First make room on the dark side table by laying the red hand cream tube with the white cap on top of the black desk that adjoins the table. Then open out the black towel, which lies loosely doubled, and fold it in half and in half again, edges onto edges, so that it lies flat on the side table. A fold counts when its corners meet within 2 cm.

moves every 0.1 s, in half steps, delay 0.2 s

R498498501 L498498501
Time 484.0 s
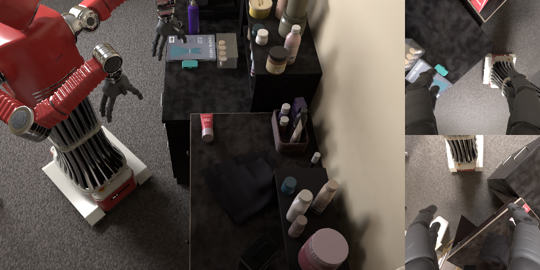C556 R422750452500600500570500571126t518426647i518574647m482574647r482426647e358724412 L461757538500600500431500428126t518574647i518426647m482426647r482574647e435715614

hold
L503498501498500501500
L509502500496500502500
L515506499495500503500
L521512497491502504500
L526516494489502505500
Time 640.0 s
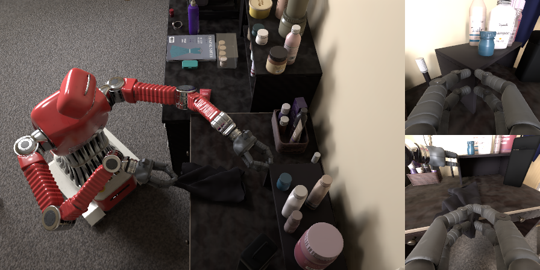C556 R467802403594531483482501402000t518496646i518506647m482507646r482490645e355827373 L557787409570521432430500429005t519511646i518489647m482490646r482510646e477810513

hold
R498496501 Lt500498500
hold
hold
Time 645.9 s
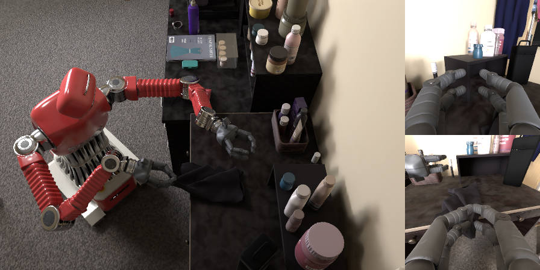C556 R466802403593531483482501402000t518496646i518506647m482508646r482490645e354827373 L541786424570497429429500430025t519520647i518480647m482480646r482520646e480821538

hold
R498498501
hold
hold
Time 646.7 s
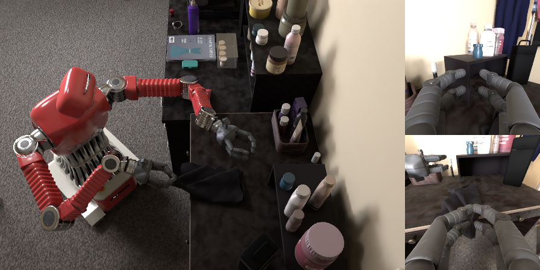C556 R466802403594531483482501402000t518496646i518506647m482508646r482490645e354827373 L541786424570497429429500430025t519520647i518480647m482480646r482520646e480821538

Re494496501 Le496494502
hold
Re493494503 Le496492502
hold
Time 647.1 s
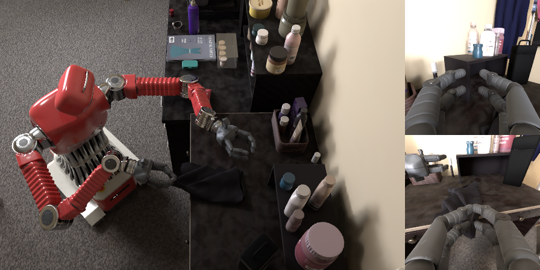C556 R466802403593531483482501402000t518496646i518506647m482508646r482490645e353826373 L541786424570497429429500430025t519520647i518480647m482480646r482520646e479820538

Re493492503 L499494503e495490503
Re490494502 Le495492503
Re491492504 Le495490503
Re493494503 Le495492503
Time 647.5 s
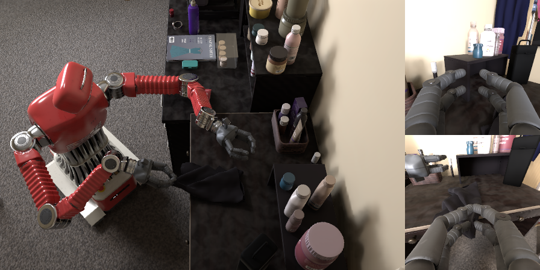C556 R466802402593531483482501402000t518496646i518506647m482508646r482490645e351825374 L541786424570497429429500430025t519520647i518480647m482480646r482520646e479818539

Re493492503 L500500500e496492502
Re491492504 Le495490503
Re491492504 Le495490503
Re491492504 Le494490501
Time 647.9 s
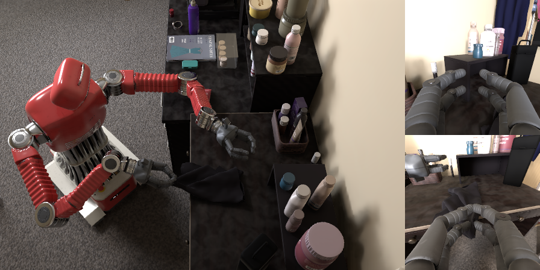C556 R466802402593531483482501402000t518496646i518506647m482508646r482490645e350823375 L541786424570497429429500430025t519520647i518480647m482480646r482520646e478816540

Re491492504 Le494492501
Re489490505 L497494499e492500497
R498498501e489490505 Le490522487
Re489490505 Le486538480
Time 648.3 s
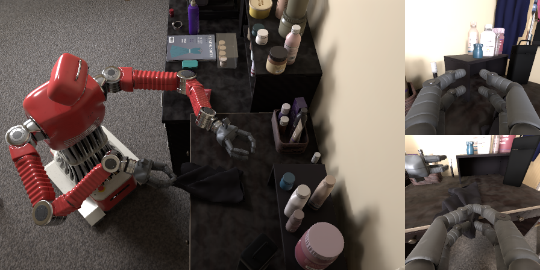C556 R466802403593531483482501402000t518496646i518506647m482508646r482490645e348820376 L541786424570497429429500430025t519520647i518480647m482480646r482520646e476814540

Re490490507 Le483542477
Re490488507 Le479540475
Re490488507 Le476540472
Re490490507 Le473536471
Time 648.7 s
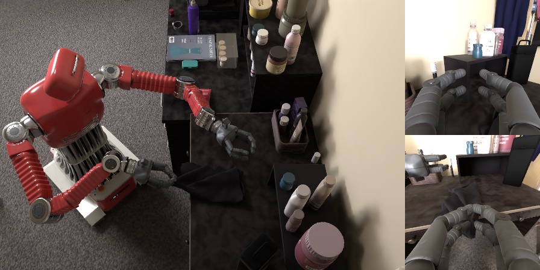C556 R466802402594531483482501402000t518496646i518506647m482508646r482490645e345818377 L541786423570497429429500430025t519520647i518480647m482480646r482520646e473820536

L500500500
hold
L500492504
hold
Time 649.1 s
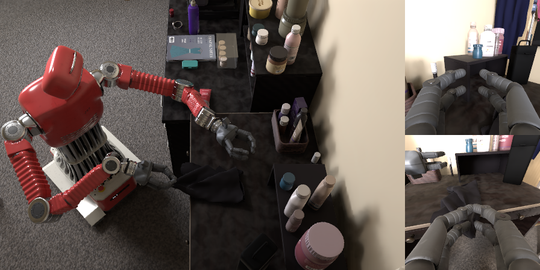C556 R466803402594531483482501402000t518496646i518506647m482508646r482490645e344818378 L541786424570497429429500430025t519520647i518480647m482480646r482520646e471823534

hold
hold
hold
hold
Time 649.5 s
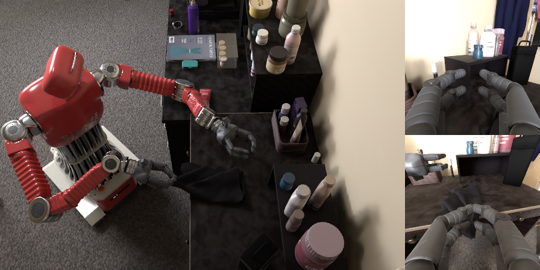C556 R466803402593531483482501402000t518496646i518506647m482508646r482490645e345817378 L541785424570497429429500430025t519520647i518480647m482480646r482520646e471823534

Le500492504
hold
hold
hold
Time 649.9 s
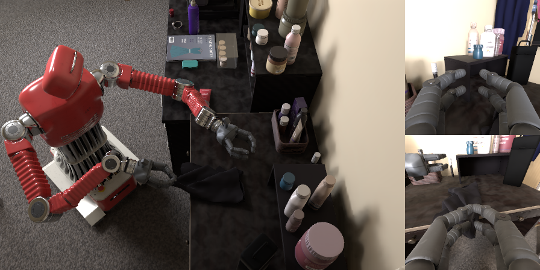C556 R466802402594531483482501402000t518496646i518506647m482508646r482491645e345817378 L541785424570497429429500430025t519520647i518480647m482480646r482520646e472822534

hold
hold
hold
hold
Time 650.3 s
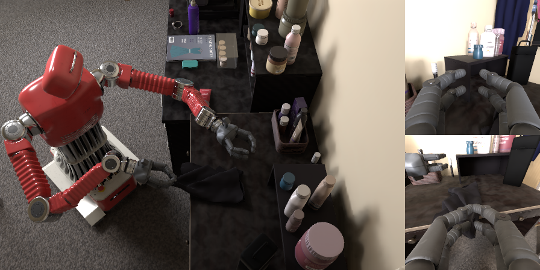C556 R466803402593531483482501402000t518496646i518506647m482508646r482491645e344817378 L541785424570497429429500430025t519520647i518480647m482480646r482520646e471822535

L492494506508502507500t500502500i500498500m500498500r500502500
L484492512518502516500
L478488515522502518500t500504500i500496500m500496500r500504500
L479492512521504521500t500501500i500499500m500499500r500502500
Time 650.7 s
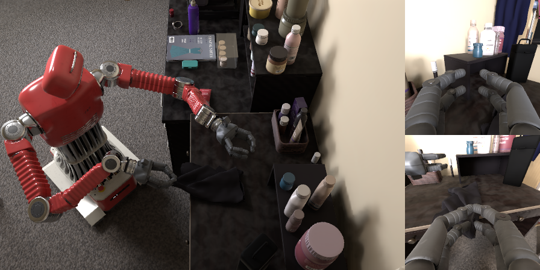C556 R466803402593531483482501402000t518496646i518506647m482507646r482491645e344817378 L540785425570503428428500430026t519521647i518479647m482479646r482520646e472820535

L479494512521504521500t500504500i500496500m500496500r500505500
L479490512521504521500t500501500i500499500m500498500r500502500
L479492512523504520500t500505500i500495500m500495500r500505500
L481492511523504520500t500501500i500499500m500499500r500501500
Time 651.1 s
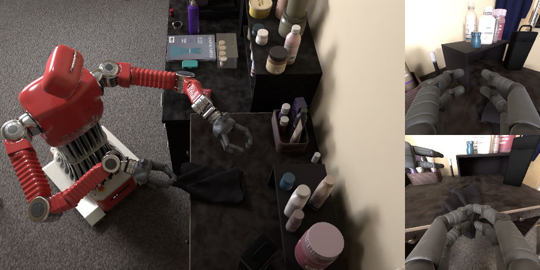C556 R466803402593531483482501402000t518496646i518506647m482507646r482491645e344817378 L536785427566524429427500432033t519524647i518476647m482476646r482524646e474811537

L481492511521504521500t500504500i500496500m500496500r500504500
L483492510520504519500t500504500i500496500m500496500r500504500
L489494510512502512500
hold
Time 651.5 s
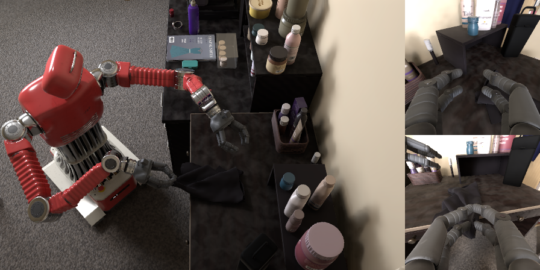C556 R466802402593531483482501402000t518496646i518506647m482507646r482491645e344817378 L531785430558545433425500434039t519528647i518473647m482473646r482527646e474803535

hold
hold
hold
Le502492504
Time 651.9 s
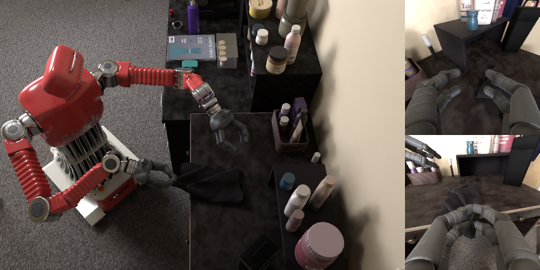C556 R466803402593531483482501402000t518496646i518506647m482507646r482491645e344817378 L531784431556550434424500435045t519531647i518470647m482470647r482530646e474801533

Le502480513
L498496501e500472518
Le500466520
Le500466520
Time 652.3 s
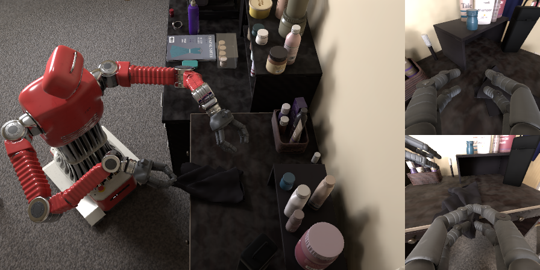C556 R466802402593531483482501402000t518496646i518506647m482507646r482491645e344817378 L531784430557550434424500435045t519531647i518470647m482469647r482531646e474799535

Le500468518
Le497466517
Le496466515
Le495466513
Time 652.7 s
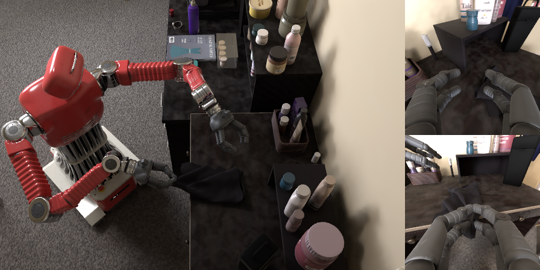C556 R466803402593531483482501402000t518496646i518506647m482507646r482491645e345817378 L531785430557549434424500435045t519531647i518470647m482469647r482531646e474791539

Le494466512
Le494468512
Le494468510
Le494470507
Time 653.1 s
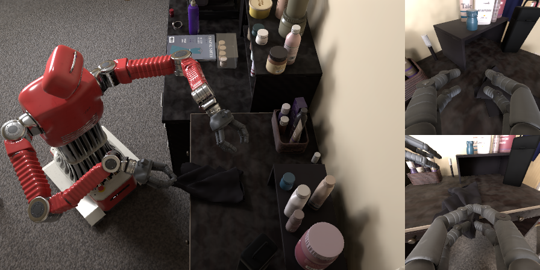C556 R466802402594531483482501402000t518496646i518506647m482507646r482491645e344817378 L530784430557549434424500435045t519531647i518470647m482469647r482531646e473784542

L497492504500500500500
Re502502499 Le496490502
L502502499
hold
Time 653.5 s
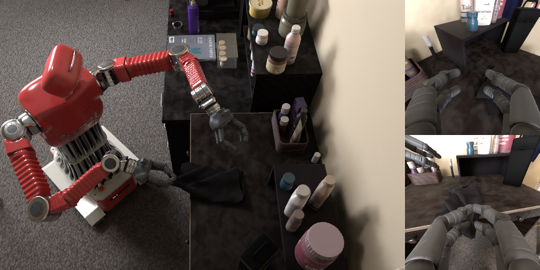C556 R466802403594531483482501402000t518496646i518506647m482507646r482491645e344816378 L530784431557550434424500435045t519531647i518470647m482469647r482531646e472778544

hold
hold
hold
L498496501
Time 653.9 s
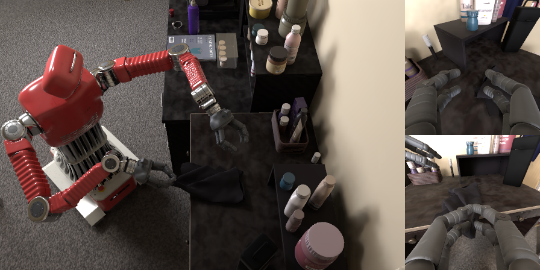C556 R466802403594531483482501402000t518496646i518506647m482507646r482491645e344816378 L531784431557550434424500435045t519531647i518470647m482469647r482531646e472777544

R499494503
R505478497
R514454491499500503500
R519442489500500504500
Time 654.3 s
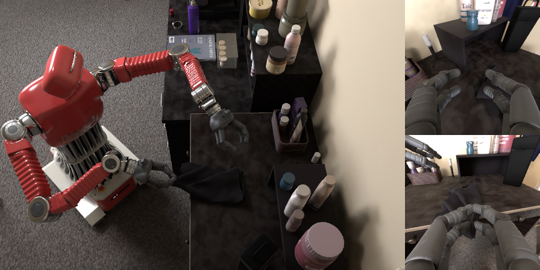C556 R466802402593531483482501402000t518496646i518506647m482507646r482491645e344816378 L531784431557550434424500435045t519531647i518470647m482469647r482531646e472777544

R521442488500500504500
R520444486500500504500
R520444486500500504500
R524440480500502504500
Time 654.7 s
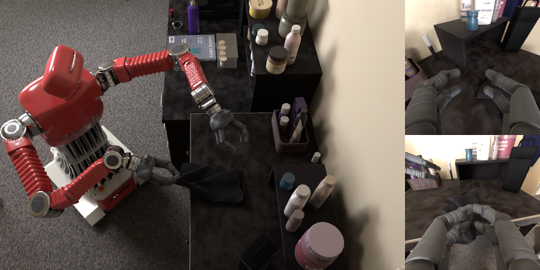C556 R471791399592534484482501402000t518496646i518506647m482508646r482491645e349808379 L531784431557550434424500435045t519531647i518470647m482469647r482531646e472777544

R528440476
R530438470502500504500
R532440469500500504500
R532440469500500504500
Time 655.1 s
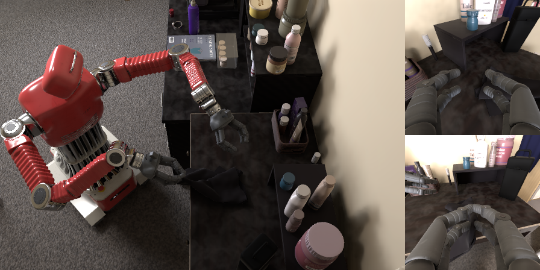C556 R477779394591537483482500402000t518496646i518506647m482508646r482491645e354798382 L531784431557550434424500435045t519531647i518470647m482469647r482531646e472777544

R533442467
R529448464501500502500
R525458464499500503500
R523462465499502503500
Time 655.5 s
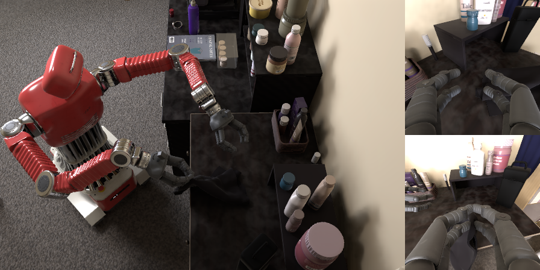C556 R485767387590541484482501402000t518496646i518506647m482508646r482491645e361786389 L531784431557550434424500435045t519531647i518470647m482469647r482531646e472777544

R521460466
R518464472501500502500
R512474479
R513476481
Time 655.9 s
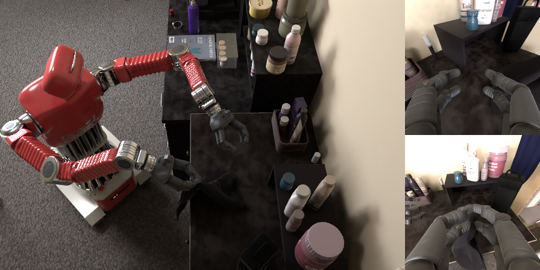C556 R490759379589543484482500402000t518496646i518506647m482507646r482491645e367776398 L531784431557550434424500435045t519531647i518470647m482469647r482531646e472777544

R511480481498502501500
R505486491
hold
hold
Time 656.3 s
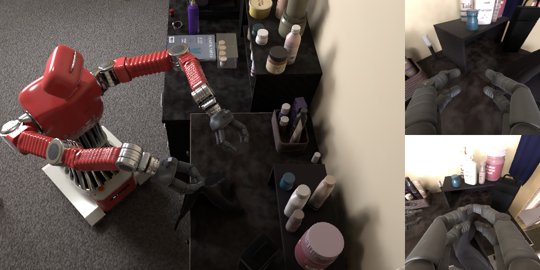C556 R493755375589544484482500402000t518496646i518506647m482507646r482491645e372766411 L531784431557550434424500435045t519531647i518470647m482469647r482531646e472777544

hold
hold
hold
hold
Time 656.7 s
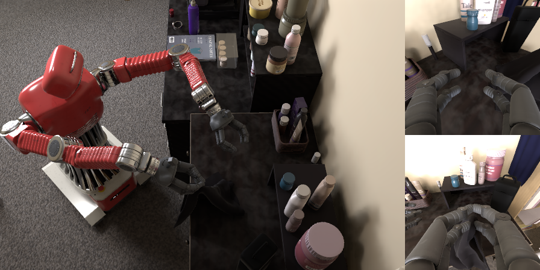C556 R493755375589544484482500402000t518496646i518506647m482507646r482491645e373765413 L531785431557550434424500435045t519531647i518470647m482469647r482531646e472777544

R498496501
hold
R496494502
hold
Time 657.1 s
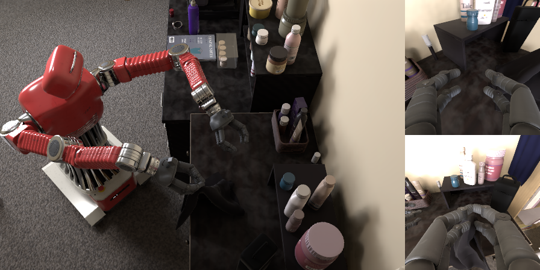C556 R493755374588544484482500402000t518496646i518506647m482507646r482491645e373765414 L531784431557550434424500435045t519531647i518470647m482469647r482531646e472777544

hold
hold
hold
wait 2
L482510491500494500500
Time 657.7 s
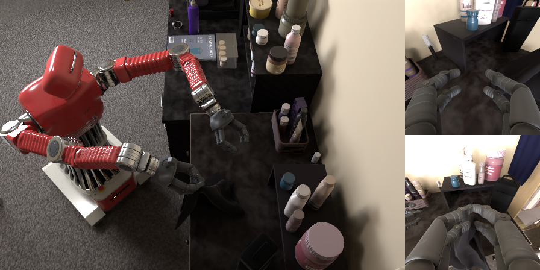C556 R493755374588544484482500402000t518496646i518506647m482507646r482491645e373765413 L531784431557550434424500435045t519531647i518470647m482469647r482531646e472777544

L465526481501488502500
L456532477503486501500
L457530479503486501500
L456530477501486502500
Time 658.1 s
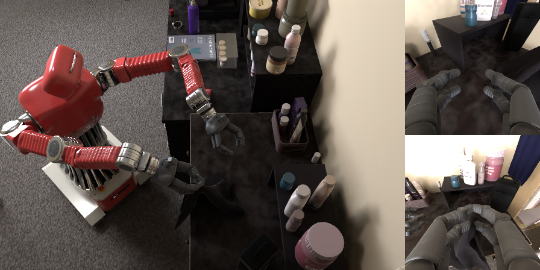C556 R493755374588544484482500402000t518496646i518506647m482507646r482491645e373765413 L526788428560551438428499430045t519531647i518469647m482469647r482531646e472777543

L456530477502486504500
L457530479504486503500
L457528479503486501500
L458528478501486502500e495496462
